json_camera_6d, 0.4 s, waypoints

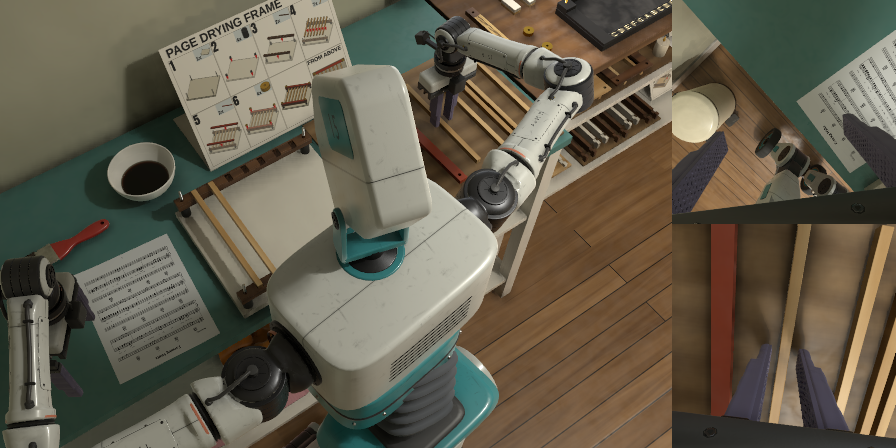R 249 -252 1836, 2 55 84, 83 -47 29, 28. L -437 219 1328, 2 55 84, -2 -84 55, 128. Base. Camera 1438, -2 -55 -84
{"right": {"position": [0.249, -0.252, 1.836], "rotation": [-0.556, -0.690, 0.463, 0.831, -0.473, 0.292], "gripper": 0.028}, "left": {"position": [-0.437, 0.219, 1.328], "rotation": [-1.000, 0.030, 0.001, -0.024, -0.838, 0.545], "gripper": 0.128}, "base": [0.000, 0.000, 0.000]}

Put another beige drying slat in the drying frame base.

{"right": {"position": [0.249, -0.247, 1.844], "rotation": [-0.561, -0.687, 0.462, 0.828, -0.476, 0.297], "gripper": 0.007}, "left": {"position": [-0.436, 0.219, 1.329], "rotation": [-1.000, 0.030, 0.001, -0.025, -0.838, 0.545], "gripper": 0.128}, "base": [0.000, 0.000, 0.000]}
